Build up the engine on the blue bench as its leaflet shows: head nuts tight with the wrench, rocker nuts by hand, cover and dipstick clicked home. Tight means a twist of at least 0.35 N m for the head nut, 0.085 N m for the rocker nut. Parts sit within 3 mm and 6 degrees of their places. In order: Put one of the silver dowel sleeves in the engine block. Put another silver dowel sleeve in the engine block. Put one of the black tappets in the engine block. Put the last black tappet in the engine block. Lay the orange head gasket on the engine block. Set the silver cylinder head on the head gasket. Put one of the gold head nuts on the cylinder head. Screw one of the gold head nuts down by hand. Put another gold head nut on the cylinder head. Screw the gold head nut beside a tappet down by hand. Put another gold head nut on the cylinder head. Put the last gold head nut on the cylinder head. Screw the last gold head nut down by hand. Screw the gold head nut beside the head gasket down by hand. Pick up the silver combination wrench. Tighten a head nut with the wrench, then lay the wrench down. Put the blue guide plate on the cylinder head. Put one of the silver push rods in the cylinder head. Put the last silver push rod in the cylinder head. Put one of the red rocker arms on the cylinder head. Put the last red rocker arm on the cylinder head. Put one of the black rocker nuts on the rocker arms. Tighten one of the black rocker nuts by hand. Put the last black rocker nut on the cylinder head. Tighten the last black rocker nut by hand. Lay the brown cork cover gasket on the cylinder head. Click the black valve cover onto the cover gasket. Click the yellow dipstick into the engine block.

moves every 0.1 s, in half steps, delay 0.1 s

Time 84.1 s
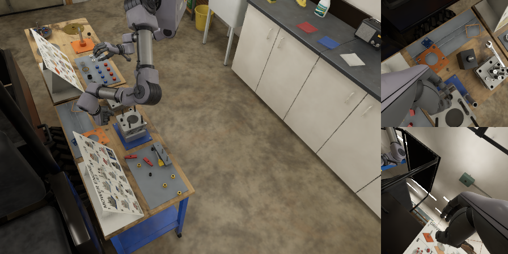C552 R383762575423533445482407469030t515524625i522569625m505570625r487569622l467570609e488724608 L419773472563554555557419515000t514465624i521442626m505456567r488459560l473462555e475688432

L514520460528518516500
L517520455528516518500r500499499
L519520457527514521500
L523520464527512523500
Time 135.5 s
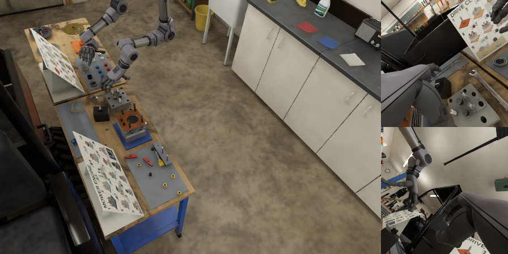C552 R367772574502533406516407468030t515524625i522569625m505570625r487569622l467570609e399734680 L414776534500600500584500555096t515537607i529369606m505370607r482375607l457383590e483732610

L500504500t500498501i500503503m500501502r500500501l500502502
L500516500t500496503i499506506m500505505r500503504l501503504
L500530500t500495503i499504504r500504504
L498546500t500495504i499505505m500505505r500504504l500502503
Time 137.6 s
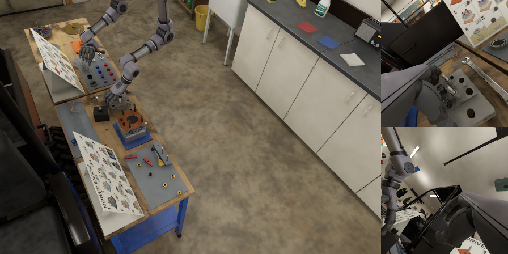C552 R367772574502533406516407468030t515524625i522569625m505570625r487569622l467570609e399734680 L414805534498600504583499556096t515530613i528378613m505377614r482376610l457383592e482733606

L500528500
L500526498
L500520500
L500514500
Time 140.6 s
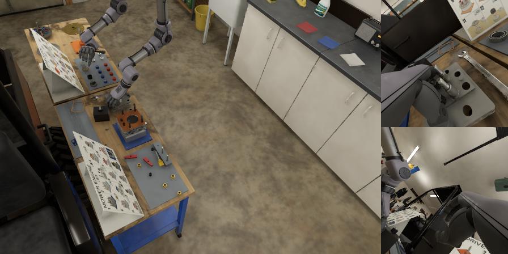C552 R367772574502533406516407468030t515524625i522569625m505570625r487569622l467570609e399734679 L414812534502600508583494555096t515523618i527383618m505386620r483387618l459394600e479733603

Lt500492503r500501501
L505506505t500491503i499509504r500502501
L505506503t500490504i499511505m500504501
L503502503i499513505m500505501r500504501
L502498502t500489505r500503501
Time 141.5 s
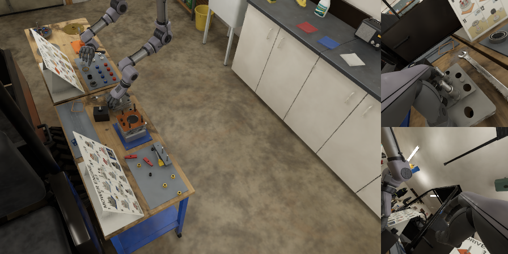C552 R367772574502533406516407468030t515524625i522569625m505570625r487569622l467570609e399734680 L414810534503600508583493555096t515522619i527387620m505388622r483388619l460397602e479733603

L500490502t501477505i499516507m500512504r500504501l501503502
L500492500t500477504i499517506m500513503r500505502l501504502
Lt500476505i499517506r500504501
Lt501474505i499517505r500503501l500501500
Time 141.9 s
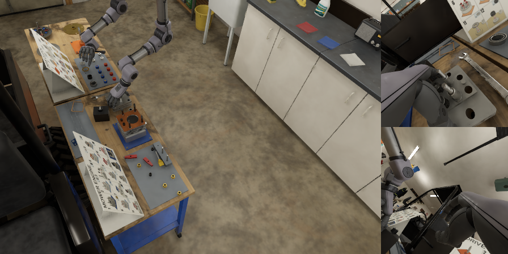C552 R367772574502533406516407468030t515524625i522569625m505570625r487569622l467570609e399734680 L414809534503600508583493555096t515519620i527389622m505390624r483390619l461400604e479733604

Lt501473505i499517505r500504501
Lt500472505i499518506
Lt500471505i499519506m500512502r500504501
L500500500t500470505i499520506
L500504498t500473505i499519506m500511502r500504501l500500501
L500506500t500488503i500508503m500505501r500502501
L500506500498500502500t500499500i500499500m500499500r500499500
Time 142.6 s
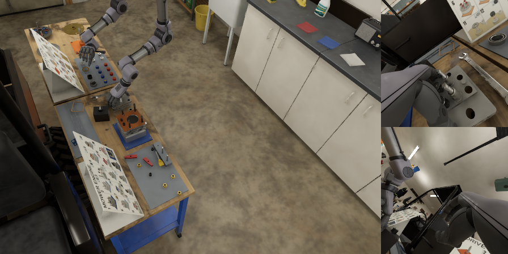C552 R367772574502533406516407468030t515524625i522569625m505570625r487569622l467570609e399734680 L415808534503600509583492555096t516519620i527388622m505390624r483390619l461400604e479733604

L502506502497500505500t500500499i500499499m500499499
L502506502495500505500t500500499m500499499r500499499
L504508501497500505500t500500499i500501500m500499499r500499499l500498498
L507508503497500505500t499501499i500498498m500498498r500497498l499496498
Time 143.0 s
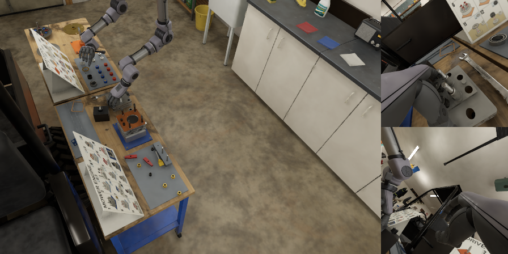C552 R367772574502533406516407468030t515524625i522569625m505570625r487569622l467570609e399734679 L414809534501600507583496555096t516521619i527385620m505389624r483389619l461401605e480733604

L507506503497500505500t499504498i501493495m500494496r499494496l498492495
L507506505t499505498i500497496m500494496r499494496l498491494
Li500497495m500496497r500497498l499496497
Lt500501500i500496495
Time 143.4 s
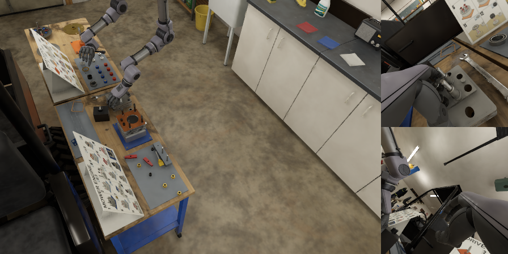C552 R367772574502533406516407468030t515524625i522569625m505570625r487569622l467570609e399734680 L415809534498600505583499555096t516523617i527382619m505384620r483384615l460395601e482733605

Li500500499
Lt500499500i500502502l499497498
Lt500501500i500499500m500501501l500501500
Lt500497501i500501501m500504503r500503502l501505503
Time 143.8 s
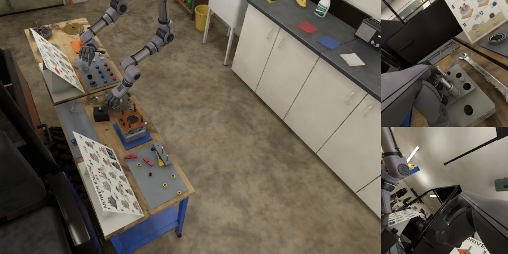C552 R367772574502533406516407468030t515524625i522569625m505570625r487569622l467570609e399734680 L415810535498600505583499555096t515524617i527382616m505382619r483383615l459394601e482733605

Lt500494503i499504503m500508505r501507505
Lt500490505i499509506m500510506r501510506
Lt500491504i499511507m500501500r501510505
Lt499505497m500502500r500501500l500499500
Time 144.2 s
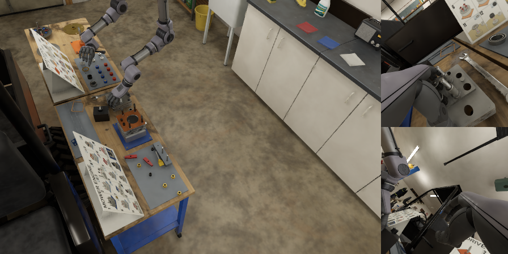C552 R367772574502533406516407468030t515524625i522569625m505570625r487569622l467570609e399734680 L415809534498600505583499555096t515520620i527385619m505388623r483388619l460398603e482733605

L502504502500500500500t499492502i500506501m500505500r500503501
Lt500479506i499512503m500509502r500503501
Lt500469508i499514503m500510502r500505501
Li500513503m500510502r500506502
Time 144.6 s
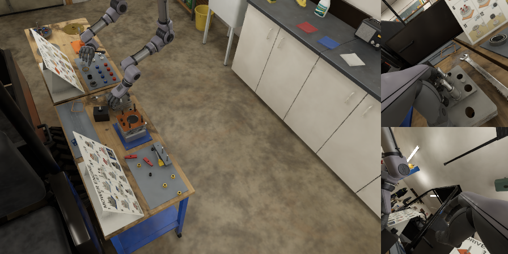C552 R367772574502533406516407468030t515524625i522569625m505570625r487569622l467570609e399734679 L415809534497600504583500555096t515520619i527389621m505390623r483389620l460399604e482733605

Lt501467505i499517505m500515503l500501501
Li499516505l500502501
Li499516505
Lt501470505i499518506m500517503r500508502
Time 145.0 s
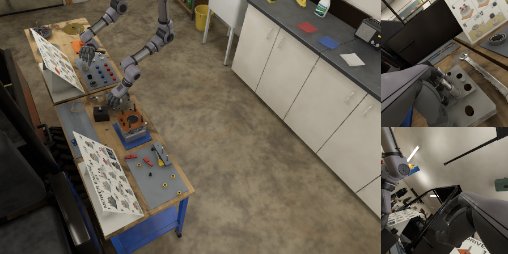C552 R367772574502533406516407468030t515524625i522569625m505570625r487569622l467570609e399734680 L415809534498600504583499555096t515517620i527388620m505389623r483389619l461400604e482733605

L500502502
L500500502
L500496502
L500490502
L500486500
L498482498
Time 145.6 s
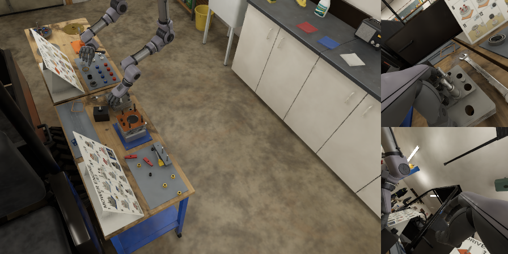C552 R367772574502533406516407468030t515524625i522569625m505570625r487569622l467570609e399734680 L415809535498600505583499555096t516517621i527387621m505389624r483389619l461401605e482733605

L497482497t498471504i499519506
L497484497
hold
L500486498
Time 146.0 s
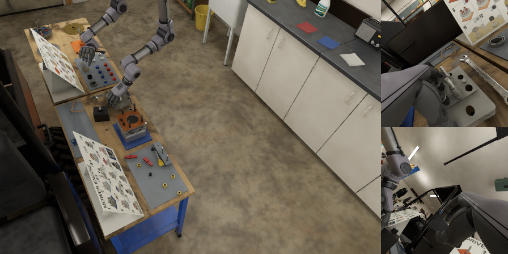C552 R367772574502533406516407468030t515524625i522569625m505570625r487569622l467570609e399734680 L415807535498600504583499555096t516516621i527387621m505388624r483388619l461401605e483733606

hold
L500490498i499518505r501510503
Li499518505
hold
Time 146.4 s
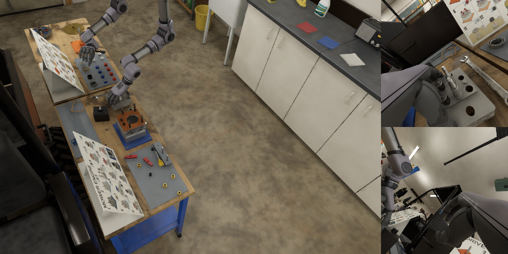C552 R367772574502533406516407468030t515524625i522569625m505570625r487569622l467570609e399734680 L415806535498600504583499555096t516516621i527387621m505388624r483388619l461401605e483733606

hold
L499494496i499518505
Li500518505
Li500517505r501511503
Lt498472503i500517505
Li500517505
Li500517505
L500496498i500518505
L500500498t497473503i500518505
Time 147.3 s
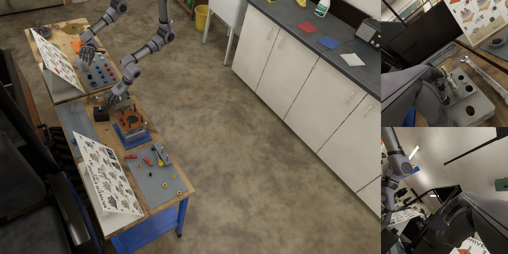C552 R367772574502533406516407468030t515524625i522569625m505570625r487569622l467570609e399734680 L415806535498600504583499555096t516515621i527387620m505388624r483388619l461401605e483733606

L500502498i500518505r501512503
L498504498i500518505
L498506498i500518505
L500508500t497474503i500518506
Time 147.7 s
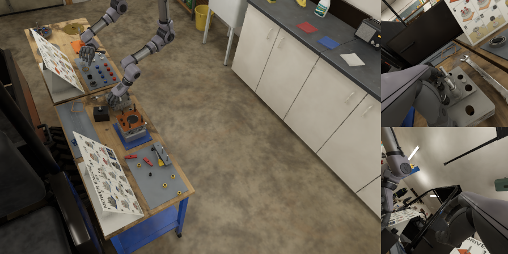C552 R367772574502533406516407468030t515524625i522569625m505570625r487569622l467570609e399734680 L415807534497600504583500555096t516516621i527387620m505388624r483388619l461401605e483733605

L500506500i500518506
Li500518506
L500500500i500519506r501513504
Li500519506
Li500518506
Li500518506r501514504
